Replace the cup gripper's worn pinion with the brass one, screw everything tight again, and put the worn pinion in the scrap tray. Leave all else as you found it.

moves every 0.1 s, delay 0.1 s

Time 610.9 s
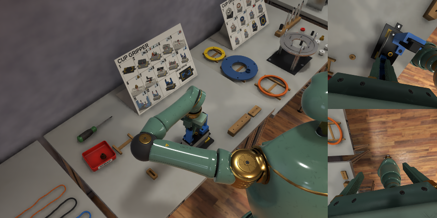C550 R688741464500600499582499442110e747705427 L527769439500600500589500455015e483709382

L500500500500446500500
L500500500500450500500
L500500499500469500500
L500500499500493500485
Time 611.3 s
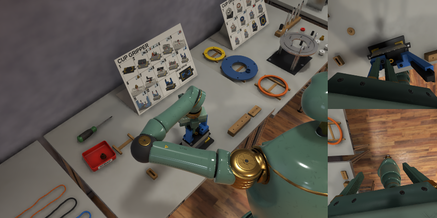C550 R688741464500600499582499442110e747705427 L527769440500600500596500529015e483711382

L500500500500522500500
L500500500500544500500e500493500
L500500500500553500500
L500500500500554500500
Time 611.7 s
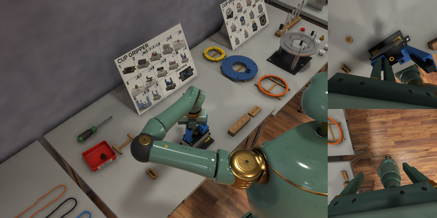C550 R688741464500600499582499442110e747705427 L527769439500600500599500488008e483710382

L500500500500554500500
L500500500500550500500
L500499500500530500500
L500499499500506500514
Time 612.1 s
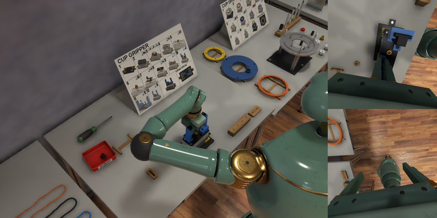C550 R688741464500600499582499442110e747705427 L526769440500600500564500423008e483708382

L501499499500479500507
L501499499500457500500
L500500500500447500500e500501500
L499500500500445500500
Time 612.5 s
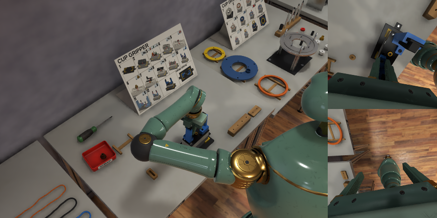C550 R688741464500600499582499442110e747705427 L527769439500600500589500455015e483709382

L500500500501447500500
L500501499500450500500
L500501500500469500500
L500500500500490500500
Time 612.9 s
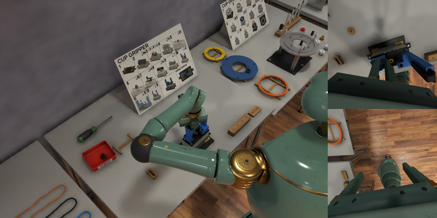C550 R688741464500600499582499442110e747705427 L527769440500600500596500529015e483711382

hold
hold
L500500500500524500485
L500500500500547500500
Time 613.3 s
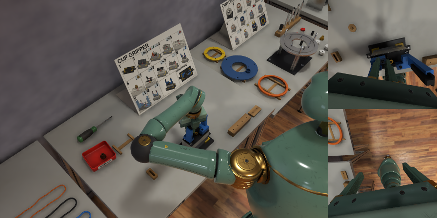C550 R688741464500600499582499442110e747705427 L527769440500600500596500528015e483711382

L500500499500554500500
L500500499501553500500
L500500499500554500500
L500500499500550500500e501492501
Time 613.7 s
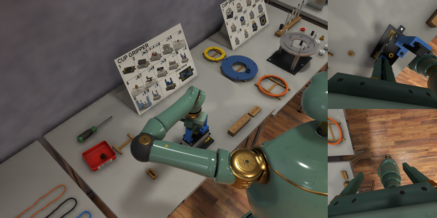C550 R688741464500600499582499442110e747705427 L526769439500600500586501449008e483710382

L500499500500531500500
L500499499500506500514
L500499499500478500507
L500499500500456500500
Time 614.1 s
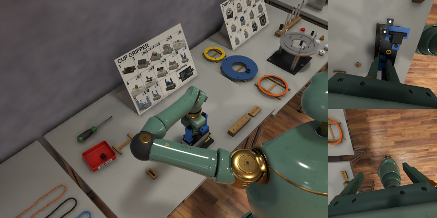C550 R688741464500600499582499442110e747705427 L526769439500600500566500425020e483707382

L500499500500447500500
L500500500500447500500
L500500499500447500500
L500500499500450500500
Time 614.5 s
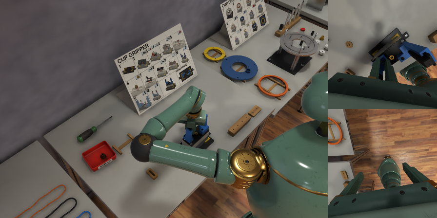C550 R688741464500600499582499442110e747705427 L527769439500600500600500495015e483710382

L500500499500470500500
L500500500500493500485
L501500500500521500500
L501500500500544500500e499493499
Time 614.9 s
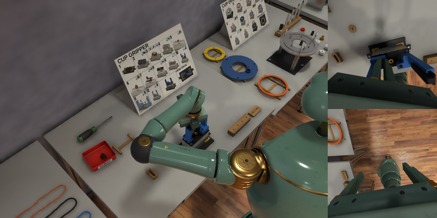C550 R688741464500600499582499442110e747705427 L527769439500600500597500526008e483711382

L500500500500553500500
L500500500500554500500
L500500500500554500500
L500500499500550500500
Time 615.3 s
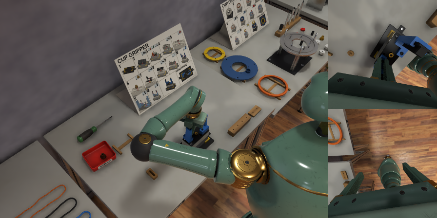C550 R688741464500600499582499442110e747705427 L526769439500600500586500448008e483709382

L500499499500530500500
L500499499500506500514
L500499499500479500507
L500499500500456499500
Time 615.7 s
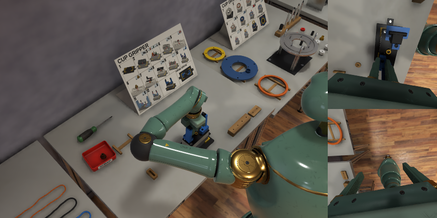C550 R688741464501600499582499442110e747705427 L526769439499600500566501425022e483708382

L500499500500447499500e501502501
L500500500500447500500
L500500500500447500500
L500501500500450500500
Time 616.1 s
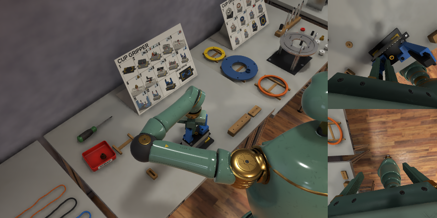C550 R688741464500600499582499442110e747704427 L527769439500600500600500494015e483710382

L500501500500468500500
hold
hold
hold
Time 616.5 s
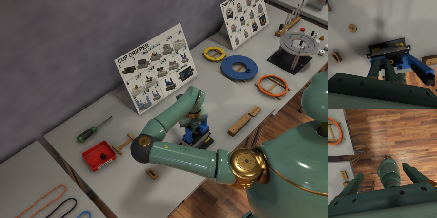C550 R688741464500600499582499442110e747705427 L527769440500600500595500532015e483711382

L500500499500500500500
hold
hold
hold
L500500500500523500485
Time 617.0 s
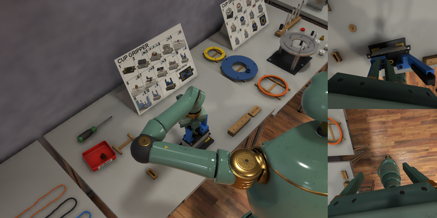C550 R688741464500600499582499442110e747705427 L527769440500600500595500532015e483711382

L500500500500546500500
L500500500500554500500
L500500500500554500500e500492500
L500500500500553500500
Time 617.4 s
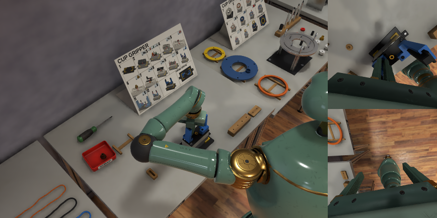C550 R688741464500600499582499442110e747705427 L526769440500600500595500468008e483710382

L501500500500550500500
L501500500500531500500
L500499499500507500514
L500499499500479500507
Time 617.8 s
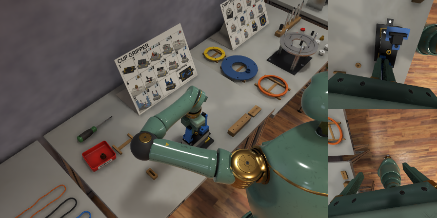C550 R688741464501600499582499442110e747705427 L526769440500600500561500421009e483708382

L500499500500457500500
L500500500500447500500
L500500500500446500500
L501500499500446500500
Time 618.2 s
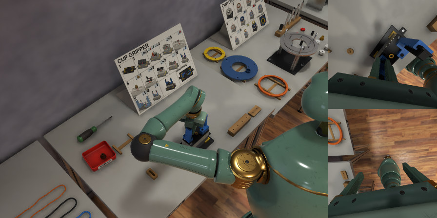C550 R688741464500600499582499442110e747705427 L527769440500600500597500475015e483709382

L500500500500450500500e500501500
L500500500500469500500
L500500499500494500485
L500500499500522500500
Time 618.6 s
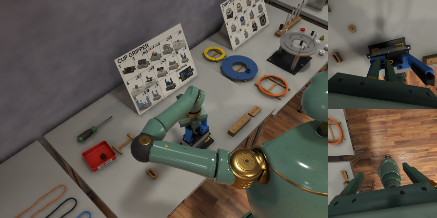C550 R688741464500600499582499442110e747704427 L527769440500600500595500531014e483711382

L500500500500544500500
L500500500501553500500
L500500500501554500500
L500500499500554500500
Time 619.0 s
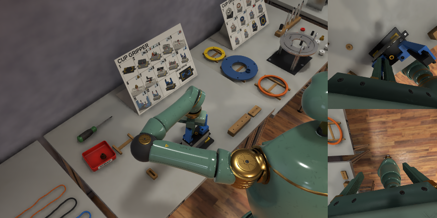C550 R688741464500600499582499442110e747704427 L527769440500600500595500468008e483710382

L500500499500551500500
L500500499500531500500
L500499499500506500514
L501499500500479500507
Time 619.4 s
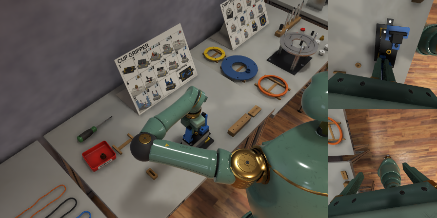C550 R688741464500600499582499442110e747704427 L526769439500600500562500421008e483708382

L500499500500456500500e501500502
L500499500500448500500
L500499500500446500500
L500500499500446500500
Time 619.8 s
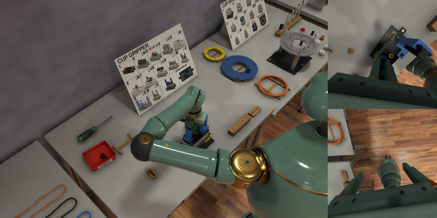C550 R688741464500600499582499442110e747704427 L527768440500600500597500475015e483709382

L500501499500451500500
L500501500500469500500
L500500500500490500500
hold
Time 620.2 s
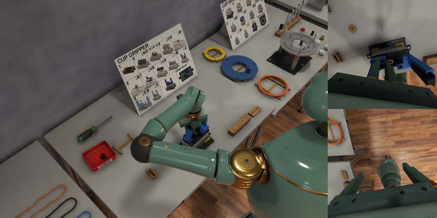C550 R688741464500600499582499442110e747704427 L527769440500600500595500532015e483711382

L500500499500500500500
hold
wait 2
L500500500500523500485
L500500500500546500500
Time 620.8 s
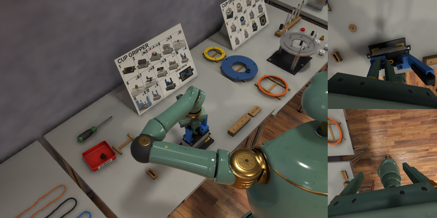C550 R688741464500600499582499442110e747704427 L527769440500600500596500527013e483711382

L501500500500553500500
L501500500500554500500
L500500500500554500500e500492500
L500500499500550500500
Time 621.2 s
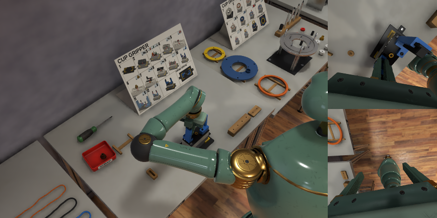C550 R688741464501600499582499442110e747704427 L526769440500600500586500449008e483710382

L500499499500531500500
L500498500500507500514
L500498500500479500507
L500499500500456500500
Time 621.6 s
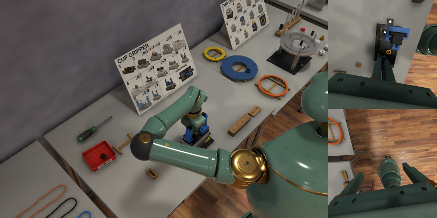C550 R688741464501600499582499442110e747705427 L526768440500600500566501425021e483708382

L500500500500448500500
L500500500500446500500
L500500499500445500500
L500501499500450500500e499502498
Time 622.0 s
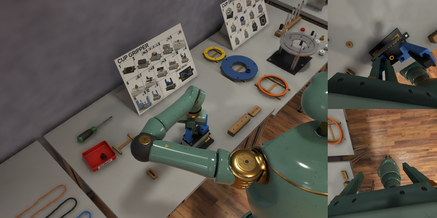C550 R688741464500600499582499442110e747705427 L527768440500600500600500495015e483710382

L500501499500469500500
hold
L500500500
hold
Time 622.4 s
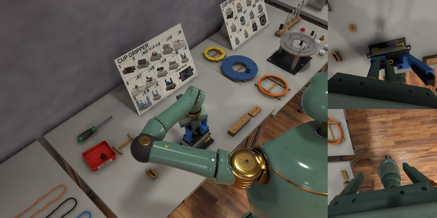C550 R688741464500600499582499442110e747705427 L527769440500600500595500532015e483711382

hold
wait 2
L500495500
L500489500
L500480499
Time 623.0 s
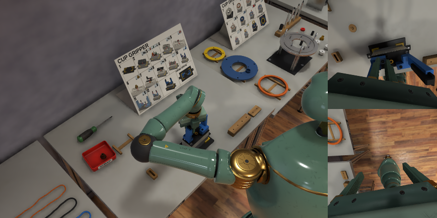C550 R688741464501600499582499442110e747705427 L527768440500600499595500532015e483710382

L500472498
L500466499
L500464500
L501466500
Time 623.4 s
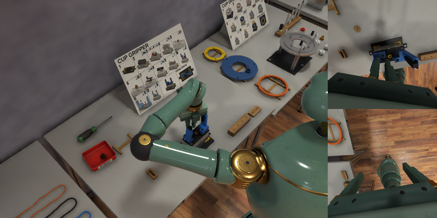C550 R688741464500600499582499442110e747705427 L527756439500600500595500532015e483706382

L497470496
L479477478
L462483459
L462488458
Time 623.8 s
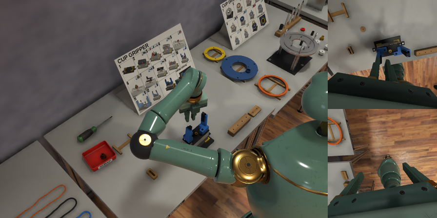C550 R688742465500600499582499442110e747705427 L523743436500600500595500532015e483702377

L471492468500500500540
L480494480499500501540
L488496489499500501540
L494499494499499500540
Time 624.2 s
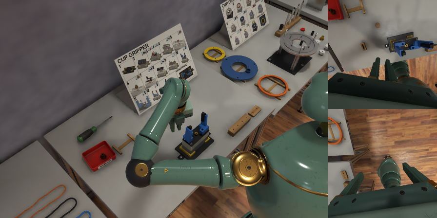C550 R688741464500600499582499442110e747705427 L509739421500600500595500532015e481707358

L498500497500499500540
L499500499500500501540
L500500500500500501540
L501500500500500500540
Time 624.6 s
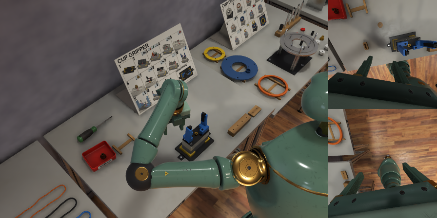C550 R688741464500600499582499442110e747705427 L508739420500600500595500532066e481707356

L500500500500500500515
hold
hold
hold
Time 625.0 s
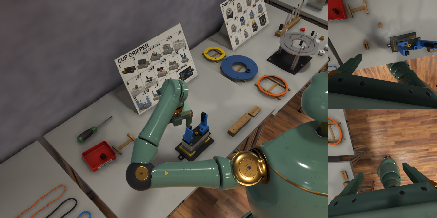C550 R688741464501600499582499442110e747705427 L508739420500600500595500533110e481707357

hold
hold
hold
hold
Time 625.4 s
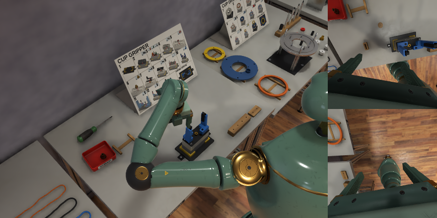C550 R688741464501600499582499442110e747705427 L508739420500600500595500533110e481707357

hold
hold
hold
hold
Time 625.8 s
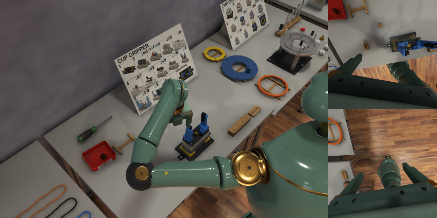C550 R688741464500600499582499442110e747705427 L508739420500600500595500533110e481707357

done
